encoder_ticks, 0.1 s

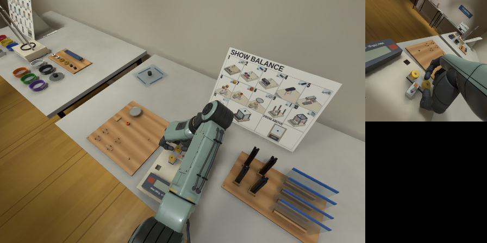R joints -27 31 73 38 -105 -87, 515 354 52, 0 0 -100, -56 83 0, 13, tips 17 33 129, 30 78 131, 8 53 86, -13 49 77. Torso joints 597. Base. Camera 347 68 661, 34 50 -79, 80 -60 -3
1743,2403,2877,2484,848,1058,13,17,33,129,30,78,131,8,53,86,-13,49,77,597,0,0,2048

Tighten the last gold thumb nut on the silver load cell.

1743,2403,2877,2483,848,1058,6,7,38,129,39,72,131,8,53,86,-13,49,76,597,0,0,2048
